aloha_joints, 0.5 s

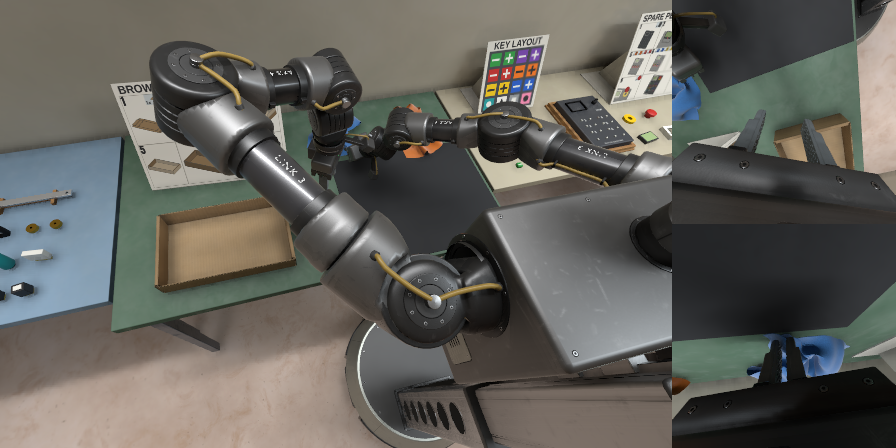R joints 74 -22 -115 37 -39 -22 -49, 673 143 797, 59 18 -78, -29 96 0, 8. L joints 110 40 -116 120 -72 7 47, 457 278 963, 0 0 -100, -86 50 0, 50. Torso joints 739. Base. Camera -11 393 1606, 46 -15 -88, -22 -97 4
[1.918, 0.700, -2.018, 2.095, -1.252, 0.125, 0.829, 0.46, 1.287, -0.377, -2.005, 0.638, -0.676, -0.376, -0.847, 0.07, 0.739, 0.000, 0.000, 0.000]

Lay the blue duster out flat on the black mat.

[1.918, 0.700, -2.017, 2.098, -1.253, 0.125, 0.831, 0.46, 1.324, -0.340, -1.976, 0.745, -0.729, -0.416, -0.798, 0.08, 0.739, 0.000, 0.000, 0.001]
